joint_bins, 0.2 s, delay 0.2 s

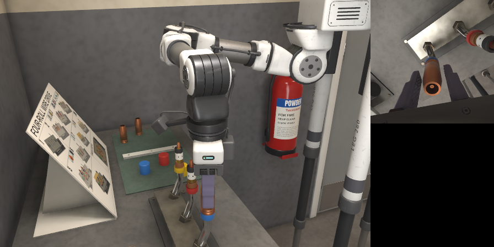R joints -2 101 -89 104 -79 88 106, 524 405 162, 0 0 -100, 1 -100 0, 38. Torso joints 663. Base. Camera 534 868 494, 5 -92 -38, -100 -5 -3

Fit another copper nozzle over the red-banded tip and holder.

128 133 134 126 134 133 127 88 128 128 128 128
